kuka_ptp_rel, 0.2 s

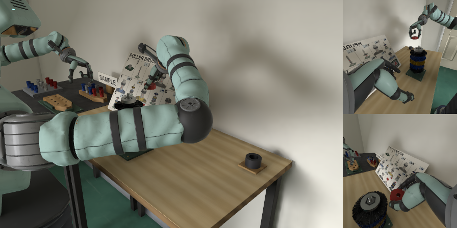R joints 93 62 -51 100 122 -69 61, 542 -46 253, -28 50 -82, 87 50 0, 20, tips 13 16 104, 13 60 105, 5 38 53. L joints 39 93 -9 111 156 -75 28, 443 251 221, -36 -53 -77, -83 56 0, 41, tips 12 -2 104, 12 -76 106, 5 -37 62. Torso joints 155. Base. Camera -31 -766 537, 63 67 -39, 73 -68 0

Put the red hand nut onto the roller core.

R: PTP_REL {A1 1.44, A2 -1.33, A3 -1.30, A4 3.06, A5 -2.99, A6 1.31, A7 4.61}
R: GRIP(5.1)
